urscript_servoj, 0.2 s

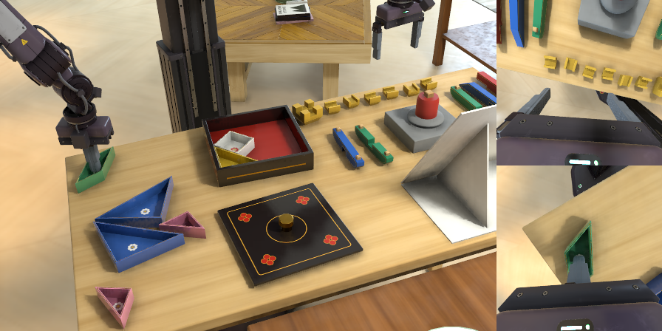R joints 58 91 -128 123 -23 -30 132, 153 -356 805, 0 0 -100, 50 86 0, 0. L joints 83 114 -118 123 -58 -16 94, 204 449 904, 0 0 -100, 0 -100 0, 110. Torso joints 830. Base. Camera 1267 -450 1557, -74 32 -60, 44 90 -7
servoj([1.0080, 1.5948, -2.2271, 2.1415, -0.4096, -0.5195, 2.2967]) # right
rq_move(255) # right
servoj([1.4441, 1.9876, -2.0633, 2.1483, -1.0185, -0.2720, 1.6413]) # left
rq_move(0) # left
set_torso([0.830])
set_base([0.000, 0.000, 0.0000])

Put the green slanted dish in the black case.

servoj([1.0058, 1.5879, -2.2280, 2.1381, -0.4054, -0.5200, 2.2989]) # right
rq_move(192) # right
set_base([0.000, 0.000, 0.0001])
